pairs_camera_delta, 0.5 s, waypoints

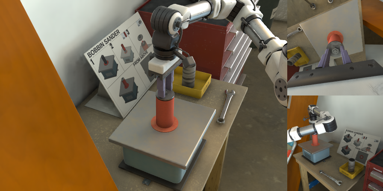R 65 -18 990, 3 79 61, -56 52 -65, 33. Base. Camera 877, -3 -79 -61

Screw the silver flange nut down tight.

position x=+0 y=+0 z=+0 rotation rx=-1.7 ry=-49.7 rz=-38.1 | base forward=+0 left=+0 turn_left=+0.0
